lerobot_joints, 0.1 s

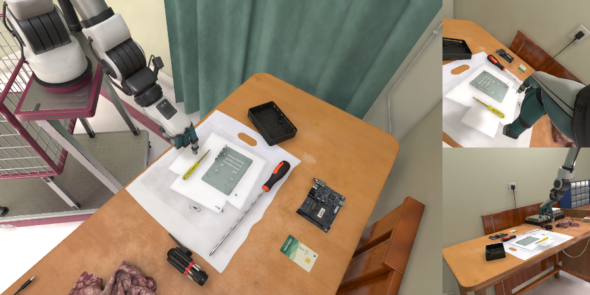R joints 55 19 11 135 5 -11 -10, 634 -431 149, 0 0 -100, 76 -65 0, 55, tips 15 1 124, 15 97 125, 6 44 74, -10 40 66. Camera 665 -854 692, 11 58 -81, 99 -12 5
{"j1.pos": 55.1, "j2.pos": 19.3, "j3.pos": 11.4, "j4.pos": 135.0, "j5.pos": 4.8, "j6.pos": -11.2, "j7.pos": -9.8, "grip.pos": 57, "thumb_x.pos": 15.3, "thumb_y.pos": 0.8, "thumb_z.pos": 123.6, "index_x.pos": 14.6, "index_y.pos": 97.2, "index_z.pos": 125.0, "middle_x.pos": 6.2, "middle_y.pos": 43.8, "middle_z.pos": 73.9, "ring_x.pos": -9.8, "ring_y.pos": 40.1, "ring_z.pos": 65.7}

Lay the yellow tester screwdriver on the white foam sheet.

{"j1.pos": 56.9, "j2.pos": 16.9, "j3.pos": 12.6, "j4.pos": 135.0, "j5.pos": 3.7, "j6.pos": -8.5, "j7.pos": -9.1, "grip.pos": 73, "thumb_x.pos": 16.3, "thumb_y.pos": -11.3, "thumb_z.pos": 123.6, "index_x.pos": 15.6, "index_y.pos": 105.2, "index_z.pos": 124.0, "middle_x.pos": 6.3, "middle_y.pos": 43.9, "middle_z.pos": 74.0, "ring_x.pos": -9.8, "ring_y.pos": 40.2, "ring_z.pos": 65.4}
